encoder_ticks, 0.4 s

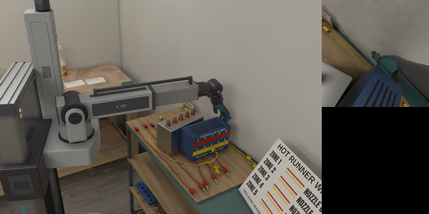R joints -10 91 199 6 -73 -18, 752 152 989, -28 -14 -95, 85 43 -31, 0, tips 64 96 80, 23 89 110, 5 92 116, -13 87 111, -35 77 97. Torso joints 703. Base. Camera 249 -1257 1884, 13 87 -48, 99 -14 1
1934,3083,199,2111,1218,1847,0,64,96,80,23,89,110,5,92,116,-13,87,111,-35,77,97,703,0,0,2048

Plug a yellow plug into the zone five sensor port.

1933,3080,199,2108,1223,1861,0,64,96,79,23,88,110,5,92,116,-14,87,111,-31,64,95,704,0,0,2048
